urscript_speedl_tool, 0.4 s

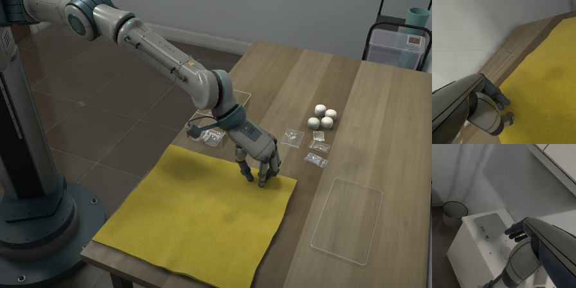R -614 304 628, 0 100 0, 4 0 -100, 93, tips 15 -10 122, 21 103 119, 4 105 123, -13 105 119, -28 101 98. L 94 639 660, 10 99 0, -83 9 54, 13, tips 17 -34 122, 21 -62 123, 4 -62 123, -13 -62 119, -28 -64 108. Camera 658, 1 63 77, 100 -1 0

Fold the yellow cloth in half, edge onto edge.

speedl(in_tool([0.000, 0.000, 0.000, 0.00, 0.00, 0.00]), a=5) # right
rq_move(0) # right
set_thumb([0.000, 0.000, 0.000]) # right
set_index([0.000, 0.000, 0.000]) # right
set_middle([0.000, 0.000, 0.000]) # right
set_ring([0.000, 0.000, 0.000]) # right
set_little([0.000, 0.000, 0.000]) # right
speedl(in_tool([-0.004, 0.001, -0.003, 0.00, 0.00, 0.00]), a=5) # left
rq_move(190) # left
set_thumb([-0.006, 0.022, 0.000]) # left
set_index([0.000, -0.018, 0.000]) # left
set_middle([0.000, -0.018, 0.000]) # left
set_ring([0.000, -0.018, 0.000]) # left
set_little([0.000, -0.020, 0.000]) # left
